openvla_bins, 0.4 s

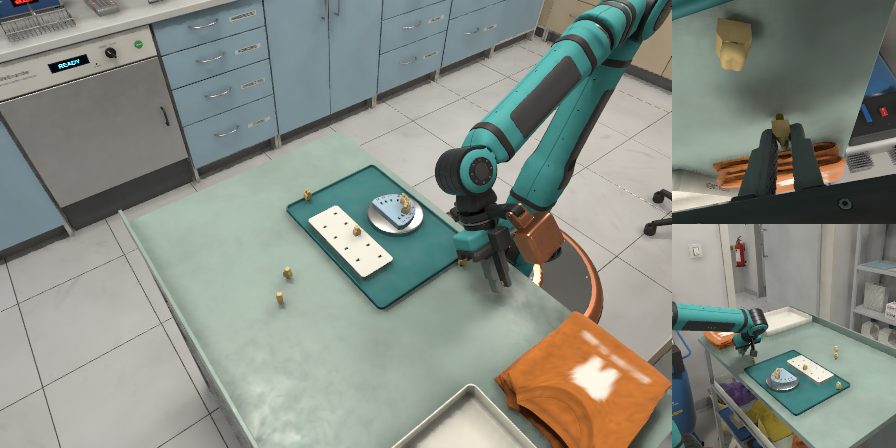R 307 110 850, 35 91 22, 83 -41 38, 14. Camera 732, -1 -69 -72

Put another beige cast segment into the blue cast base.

127 120 120 128 128 128 1
